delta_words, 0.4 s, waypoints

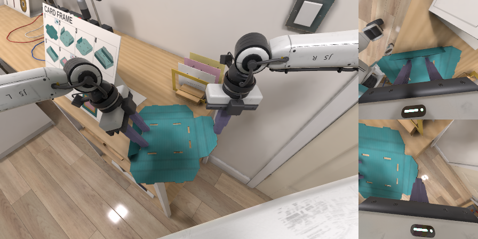R 120 436 301, -8 100 0, 100 8 5, 0. L -114 461 292, 34 94 1, -4 0 100, 47. Base. Head -16 52. Camera 479, 0 79 62, 100 0 0

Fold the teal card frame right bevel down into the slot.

R left 20 down 11 away 1 tipleft 1 L right 2 down 13 tipaway 0 open 1 B500500500
